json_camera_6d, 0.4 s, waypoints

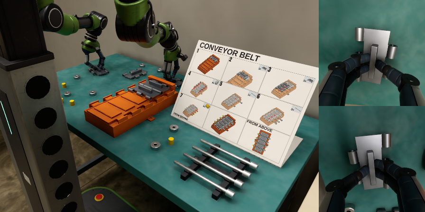R 56 -137 1267, -3 89 46, -62 34 -71, 6, tips 0 -12 145, 12 11 146, -12 11 146. L -326 -206 1387, 15 81 57, -82 42 -38, 6, tips 0 13 144, 12 -10 146, -12 -10 146. Base. Camera 1379, 0 -87 -50
{"right": {"position": [0.056, -0.137, 1.267], "rotation": [0.782, 0.309, -0.542, -0.623, 0.338, -0.706], "gripper": 0.006, "thumb": [0.000, -0.012, 0.145], "index": [0.012, 0.011, 0.146], "middle": [-0.012, 0.011, 0.146]}, "left": {"position": [-0.326, -0.206, 1.387], "rotation": [0.550, 0.415, -0.725, -0.822, 0.421, -0.383], "gripper": 0.006, "thumb": [0.000, 0.013, 0.144], "index": [0.012, -0.010, 0.146], "middle": [-0.012, -0.010, 0.146]}, "base": [0.000, 0.000, 0.000]}

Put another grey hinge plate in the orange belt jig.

{"right": {"position": [0.045, -0.182, 1.218], "rotation": [0.773, 0.312, -0.553, -0.634, 0.345, -0.692], "gripper": 0.000, "thumb": [0.000, 0.009, 0.134], "index": [0.012, -0.006, 0.139], "middle": [-0.012, -0.005, 0.139]}, "left": {"position": [-0.327, -0.227, 1.375], "rotation": [0.549, 0.415, -0.725, -0.810, 0.478, -0.340], "gripper": 0.000, "thumb": [0.000, -0.007, 0.134], "index": [0.012, 0.005, 0.139], "middle": [-0.012, 0.006, 0.139]}, "base": [0.000, 0.000, 0.000]}
